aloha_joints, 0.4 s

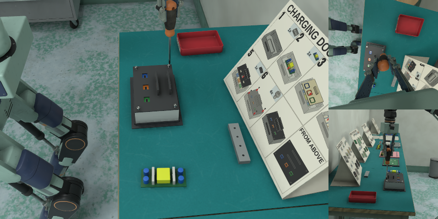R joints 46 52 86 97 -53 83 -71, 514 53 244, 0 -1 -100, 89 46 0, 31. Torso joints 355. Base. Camera 435 -707 687, 6 67 -74, 100 -8 0
[0.795, 0.909, 1.494, 1.685, -0.928, 1.448, -1.232, 0.22, 0.355, 0.000, 0.000, 0.000]

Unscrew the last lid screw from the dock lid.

[0.755, 0.762, 1.320, 1.671, -0.772, 1.329, -0.404, 0.00, 0.355, 0.000, 0.000, 0.000]
